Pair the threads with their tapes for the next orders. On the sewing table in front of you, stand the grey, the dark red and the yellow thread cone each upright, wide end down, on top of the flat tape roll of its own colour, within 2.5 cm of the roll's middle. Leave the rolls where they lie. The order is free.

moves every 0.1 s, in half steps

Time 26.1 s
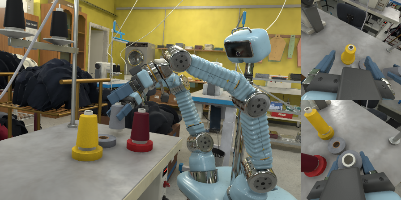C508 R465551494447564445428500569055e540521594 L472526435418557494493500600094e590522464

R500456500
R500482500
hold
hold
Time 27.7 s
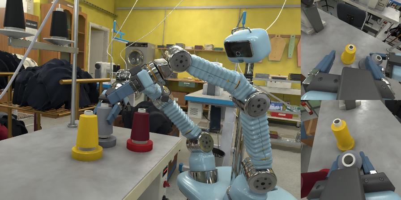C508 R459551461472564429407500537055e517538567 L472526435418557494493500600094e590522464

R503506501
hold
hold
R501498502500500500539
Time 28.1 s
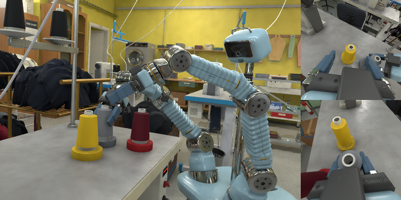C508 R460552461472564429407500537055e516538568 L472526435418557494493500600094e590522464

hold
hold
hold
hold
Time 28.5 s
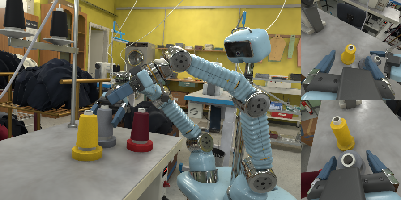C508 R459552461472564429407500537094e516538568 L472526435418557495493500600094e590522464

hold
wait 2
R508482516
R515464535e506488526
R523440556e516478541
